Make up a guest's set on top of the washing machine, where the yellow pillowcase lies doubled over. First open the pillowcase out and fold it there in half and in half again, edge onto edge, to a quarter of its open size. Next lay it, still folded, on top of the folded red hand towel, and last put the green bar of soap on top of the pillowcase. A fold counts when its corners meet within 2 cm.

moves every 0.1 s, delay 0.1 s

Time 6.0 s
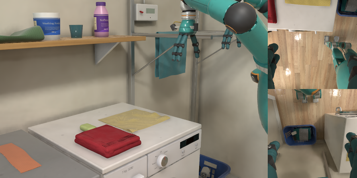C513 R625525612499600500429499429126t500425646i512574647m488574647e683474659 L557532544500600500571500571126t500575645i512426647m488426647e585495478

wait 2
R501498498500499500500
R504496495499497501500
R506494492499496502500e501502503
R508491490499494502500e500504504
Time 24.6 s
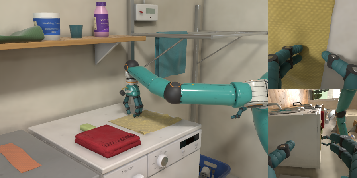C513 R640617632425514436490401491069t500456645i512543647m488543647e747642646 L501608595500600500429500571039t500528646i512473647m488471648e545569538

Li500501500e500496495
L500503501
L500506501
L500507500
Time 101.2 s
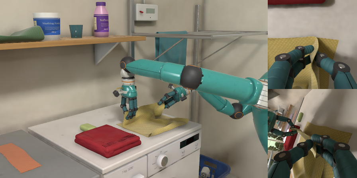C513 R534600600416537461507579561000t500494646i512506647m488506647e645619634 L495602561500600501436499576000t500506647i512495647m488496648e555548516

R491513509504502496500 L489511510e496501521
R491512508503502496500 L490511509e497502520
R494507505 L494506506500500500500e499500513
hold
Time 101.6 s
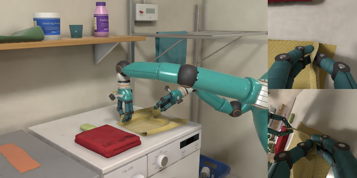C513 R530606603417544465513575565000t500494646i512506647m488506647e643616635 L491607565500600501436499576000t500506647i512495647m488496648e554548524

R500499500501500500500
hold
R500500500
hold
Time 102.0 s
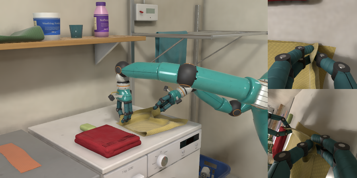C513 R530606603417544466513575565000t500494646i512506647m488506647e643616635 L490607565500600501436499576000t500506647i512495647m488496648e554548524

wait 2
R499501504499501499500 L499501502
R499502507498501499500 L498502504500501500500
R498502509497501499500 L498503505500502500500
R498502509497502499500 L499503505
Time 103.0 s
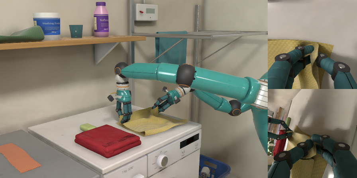C513 R529607609417544466516578561000t500494646i512506647m488506647e643616636 L489609568500600501438499579000t500506647i512495647m488496648e553549528

hold
hold
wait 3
R506486493504496505500 L506487494501499501500
R513472486507493510500 L512473487502499502500
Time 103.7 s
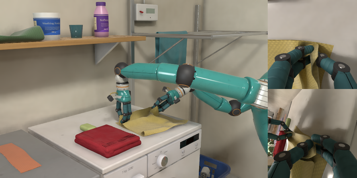C513 R529607609417543466515578561000t500494646i512506647m488506647e643616637 L490608568500600501438499579000t500506647i512495647m488496648e554548526

R516466483509492512500e504502507 L515467482503499503500
R516467483509492513500e503500509 L516468482503499502500
R516469483509492513500 L515470483503499502500
R516472483509492512500 L516472483503500502500
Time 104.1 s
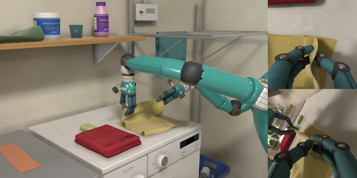C513 R535592601414532461494570571000t500494646i512506647m488506647e645617640 L496594561496600505437493578000t500506647i512495647m488496648e558544510

R517472482510492512500 L517472482504500502500
R517473483510492512500 L517474482504499502500
R517476483511492512500 L517476482504499503500
R517477483511492512500 L517477482505500503500
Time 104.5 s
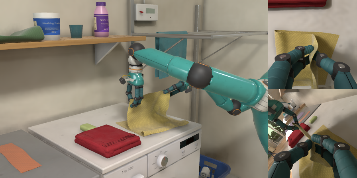C513 R543580594414523455473555579000t500494646i512506647m488506648e645616642 L503583554491599511437486576000t500506647i512495647m488496648e562545497

R518478482511493511500 L517479481505500503500
R518479482511493511500 L518479481505500504500
R518480482511493511500e498492510 L518480481505500504500
R519481482512493511500 L518481481505500503500
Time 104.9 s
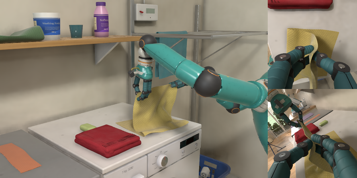C513 R550570586416516449457535583000t500494646i512505647m488507648e644613645 L511573546485597519438476575000t500505647i512495647m488496648e567551486

R520481481512493511500 L519481480505500503500e511510481
R520481480511493511500 L520481480505500504500
R520481480511492512500 L521482479505500504500
R521482479511492512500 L521482478506500504500
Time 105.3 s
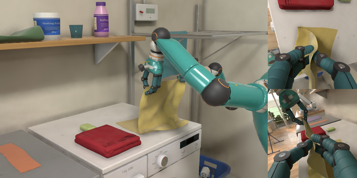C513 R559562577419511443444512582000t500494646i512505647m488507648e642609648 L519565538478594526440466573000t500505647i512495647m488496648e572557477

R522482478510492512500 L521483477506501504500e514511482
R523482477510492512500 L523483476506501504500e518508480
R524482477510492512500 L524483475506500505500e522504479
R524484477509492512500 L524484475506500505500e525504478
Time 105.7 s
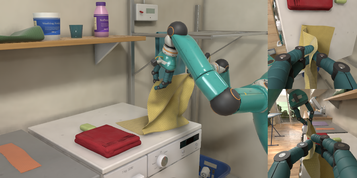C513 R569554567424507435435488575000t500494646i512505647m488507648e640603649 L529557528472590535443456569000t500505647i512495647m488496648e580561469

R524485476509492512500 L524486475506500505500e529503477
R524487476509492511500 L524487475506500504500e532502477
R523489477508492509500 L523489476506500504500e533501479
R523489477507492508500 L523489476505500504500e536499480
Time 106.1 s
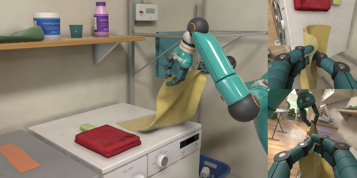C513 R580548557432503427430467564000t500494646i512505647m488507648e637597649 L539551518465584542447445565000t500505647i512495647m488496648e593562460

R523492477506493507500 L523491477504501503500e537498482
R523492477506493508500 L523492477505501503500e539497484
R523493478506493508500 L522493477505500503500e543498485
R521495480506493507500 L521494478504500503500e541498488
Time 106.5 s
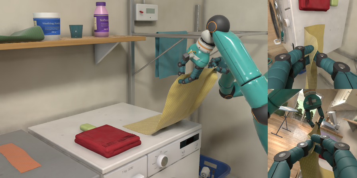C513 R590544547439503421429454553000t500494646i512505647m488507648e635591647 L549547508461579548450438561000t500505647i512495647m488496648e610562453

R513497488504496504500 L513496487503500502500e525498494
R505499496 L504498496
hold
hold
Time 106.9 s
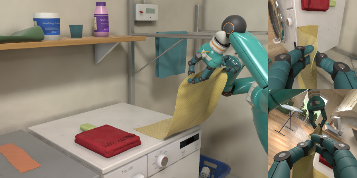C513 R594543542443504418429448547000t500494646i512505647m488507648e634589646 L554546503459576550451435559000t500505647i512495647m488496648e617562451

hold
hold
hold
hold
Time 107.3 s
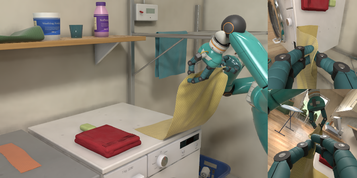C513 R594543542443504418429448547000t500494646i512505647m488507648e634589646 L554546503459576550451435559000t500505647i512495647m488496648e617561451

hold
hold
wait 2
R499501502499500500500 L498501501499500500500
R492506509496502496500 L491505508495500497500
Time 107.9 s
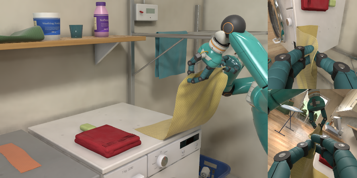C513 R594543542443504418429448547000t500494646i512505647m488507648e634590646 L554546503459576550451435559000t500505647i512495647m488496648e617561451

R484511517493505491500 L483509516491500493500
R480514521491506488500e508519505 L480512520490500492500
R480516521491507488500 L480513520490500492500
R481517519491507488500 L481514518490500492500
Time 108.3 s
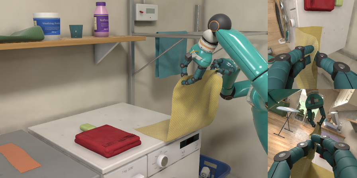C513 R587548549437504422427463557000t500494646i512505647m488507648e637598648 L547551510467586540446448566000t500505647i512495647m488496648e608552455

R482518518491506488500 L482515518490500492500e470487515
R482521518491506488500 L482517518490500492500e467495516
R483522517491506488500 L483518517491500493500e471495516
R485524516491506488500 L484520516492500494500e472499516
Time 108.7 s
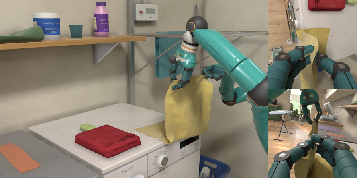C513 R579556557431506428428485568000t500494646i512506647m488507648e641607647 L540558517479594527441465573000t500505647i512495647m488496648e595548461

R486525515491506488500 L485521516492500494500e474500516
R485526515490506487500 L485522516492499494500e476499517
R486525514490506487500 L485522516492499494500e475501519
R486523515491506488500 L484520516492500495500e475502520
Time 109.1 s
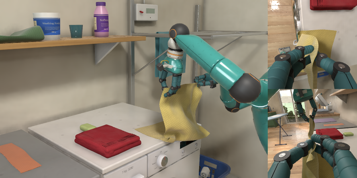C513 R572568564426509433434509574000t500494646i512506647m488507648e646616645 L533567524488598516438480576000t500505647i512495647m488496648e584548469

R485522516491506488500 L483519517493501495500e477501520
R484520517490506488500 L483518518495501496500e479501520
R483518517490507487500 L482517519497500498500
R483516517491507487500 L481516520498500499500
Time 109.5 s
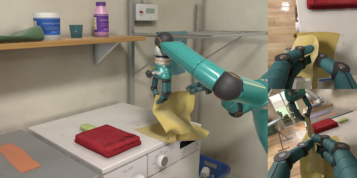C513 R565577571423514438444531577000t500494646i512506648m488507648e649622642 L526575531495600507437492577000t500505647i512495647m488496648e574548477

R483515518491507488500 L482515520498501498500
R484517518490507487500 L483515519497501498500
R485517516490506487500 L483516518497500499500
R488517513492506489500 L486517515498500499500
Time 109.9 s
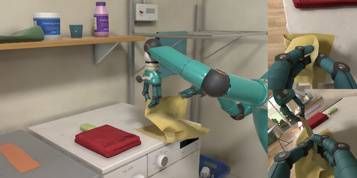C513 R558584578420522444460552576000t500494646i512506648m488506648e650624639 L518582539498600503438497578000t500505647i512495647m488496648e567547486

R490517511494506490500e501503497 L488519513
R490518511494506490500e501502498 L489521512
R491519511494505491500 L490521511500500500500
R492520509495505491500 L491522510
